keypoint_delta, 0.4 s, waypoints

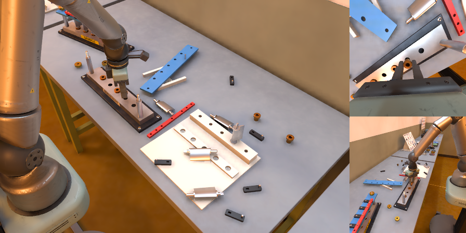R -183 718 817, 1 100 0, 19 0 -98, 23. Camera 782, 0 72 70, 100 1 0

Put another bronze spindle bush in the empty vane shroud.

R500503501504501478496500523
